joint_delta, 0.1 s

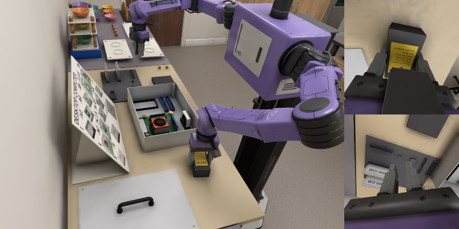R joints 72 81 106 105 -59 -107 30, 460 -420 171, 0 0 -100, -47 88 0, 20. L joints 101 54 46 126 -88 -69 -8, 362 204 29, 1 0 -100, -98 21 0, 58. Torso joints 788. Base. Camera 702 753 740, -28 -73 -62, -95 30 8

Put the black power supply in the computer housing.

R500500500500500500500500 L518508501512518487499490 B500500500
